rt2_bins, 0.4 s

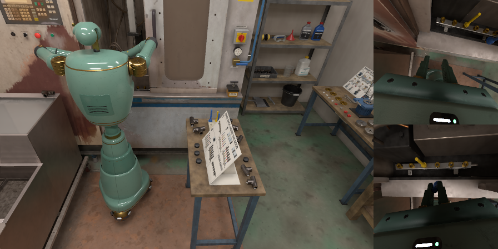R 526 -59 1109, 41 8 -91, 20 -98 0, 11. L 397 179 1142, 42 -2 -90, -4 -100 1, 32. Base. Camera -1374 -475 1991, 79 -5 -61, -4 -100 3

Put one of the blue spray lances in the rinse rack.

0 177 135 105 128 128 128 255 108 166 133 127 129 133 182 128 128 128
